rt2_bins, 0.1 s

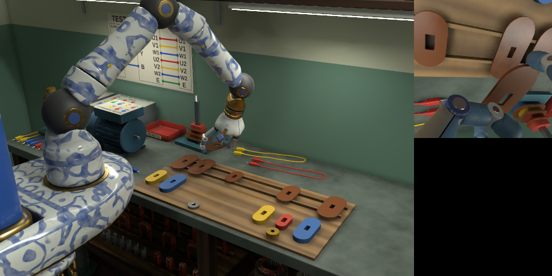R 533 -118 94, 10 35 -93, 24 90 36, 84, tips 0 28 101, 54 28 146, -55 28 146. Base. Camera -529 -857 693, 73 55 -39, 59 -81 -3

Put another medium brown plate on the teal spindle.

0 132 135 135 129 127 115 130 128 128 128 128 128 128 128 128 128 128 128 128
